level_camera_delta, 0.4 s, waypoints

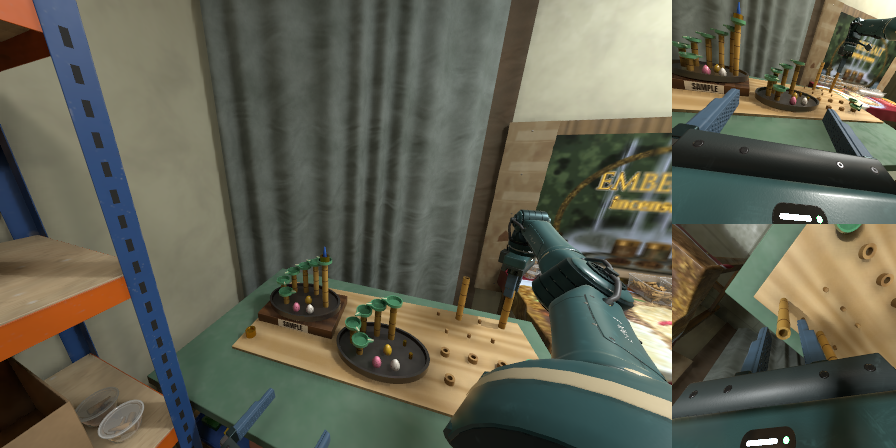R 512 384 563, 0 100 0, -80 0 -60, 35. L -70 417 251, 54 -7 84, 84 0 -54, 110. Base. Head -38 18. Camera 528, 0 31 95, 100 0 0

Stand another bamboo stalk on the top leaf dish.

R500510500 L500500500
